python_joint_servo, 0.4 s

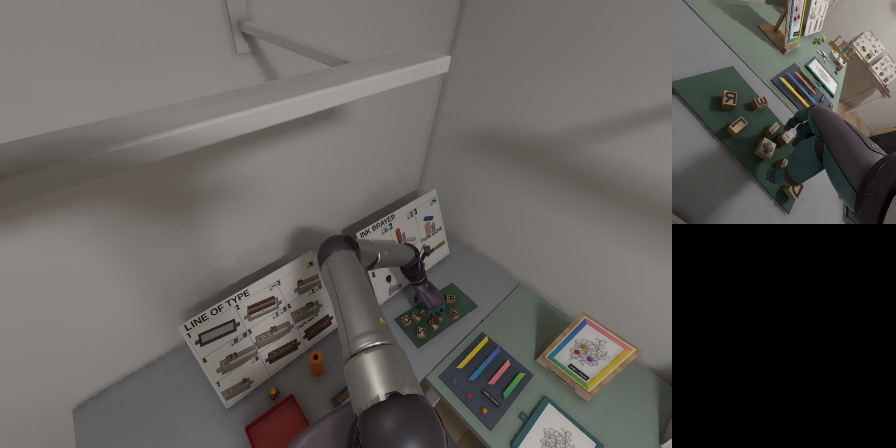R joints 13 95 -52 65 32 57 107, 373 -412 59, 0 0 -100, -92 -40 0, 46, tips 15 5 124, 15 90 126, 6 43 74, -10 40 66, -21 39 60. Torso joints 888. Base. Camera 18 116 979, 65 -32 -69, -44 -90 0
arm.servo_j([0.229, 1.658, -0.913, 1.135, 0.560, 0.992, 1.875])
arm.gripper.move(0.046)
arm.move_thumb(0.015, 0.005, 0.124)
arm.move_index(0.015, 0.090, 0.126)
arm.move_middle(0.006, 0.043, 0.074)
arm.move_ring(-0.010, 0.040, 0.066)
arm.move_little(-0.021, 0.039, 0.060)
torso.move(0.888)
base.move(0.000, 0.000, 0.000)

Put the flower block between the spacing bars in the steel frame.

arm.servo_j([0.241, 1.702, -0.903, 1.092, 0.566, 0.986, 1.902])
arm.gripper.move(0.028)
arm.move_thumb(0.015, 0.016, 0.124)
arm.move_index(0.015, 0.079, 0.126)
arm.move_little(-0.021, 0.039, 0.059)
